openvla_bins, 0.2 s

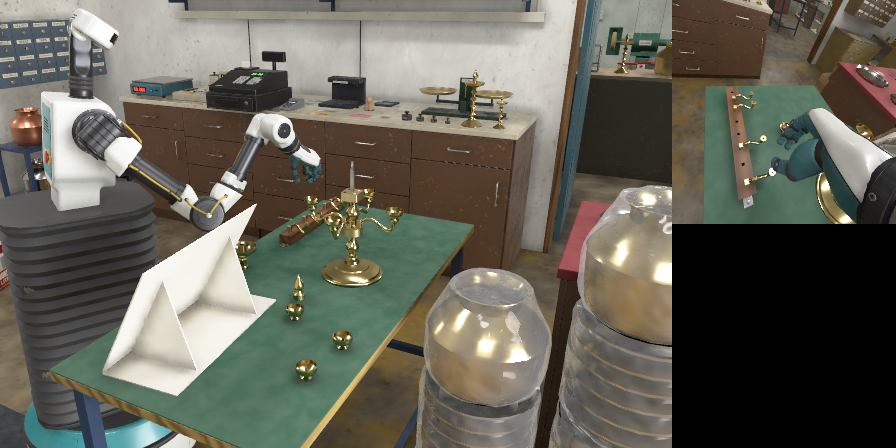R -101 -141 1777, -12 78 61, 91 -15 38, 20, tips 16 29 125, 21 64 125, 4 64 125, -10 38 59, -21 38 54. Base. Camera 740, -1 -93 -37

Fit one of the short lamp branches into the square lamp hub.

128 138 154 120 102 112 55 128 128 128 128 128 128 128 128 128 128 128 128 128 128 128 128 128 128
